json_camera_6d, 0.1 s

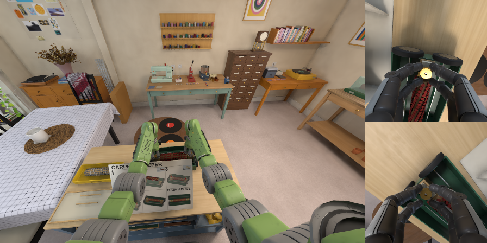R 57 218 868, 0 76 65, -61 51 -60, 12, tips 19 -14 147, 18 14 147, -18 13 146, -18 -14 147. L -187 233 850, 0 76 65, -26 -63 73, 12, tips 19 14 147, 18 -14 146, -18 -14 146, -18 14 147. Base. Camera 1703, 0 -76 -65
{"right": {"position": [0.057, 0.218, 0.868], "rotation": [0.792, 0.398, -0.463, -0.611, 0.515, -0.602], "gripper": 0.012, "thumb": [0.019, -0.014, 0.147], "index": [0.018, 0.014, 0.147], "middle": [-0.018, 0.013, 0.146], "ring": [-0.018, -0.014, 0.147]}, "left": {"position": [-0.187, 0.233, 0.850], "rotation": [-0.966, 0.166, -0.200, -0.260, -0.629, 0.732], "gripper": 0.012, "thumb": [0.019, 0.014, 0.147], "index": [0.018, -0.014, 0.146], "middle": [-0.018, -0.014, 0.146], "ring": [-0.018, 0.014, 0.147]}, "base": [0.000, 0.000, 0.000]}

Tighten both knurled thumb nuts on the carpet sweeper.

{"right": {"position": [0.057, 0.222, 0.871], "rotation": [0.987, 0.104, -0.121, -0.159, 0.642, -0.750], "gripper": 0.002, "thumb": [0.019, -0.009, 0.147], "index": [0.018, 0.009, 0.147], "middle": [-0.018, 0.009, 0.146], "ring": [-0.018, -0.009, 0.147]}, "left": {"position": [-0.187, 0.237, 0.852], "rotation": [-0.721, 0.449, -0.529, -0.693, -0.469, 0.547], "gripper": 0.003, "thumb": [0.019, 0.008, 0.147], "index": [0.018, -0.010, 0.146], "middle": [-0.018, -0.010, 0.146], "ring": [-0.018, 0.008, 0.147]}, "base": [0.000, 0.000, 0.000]}
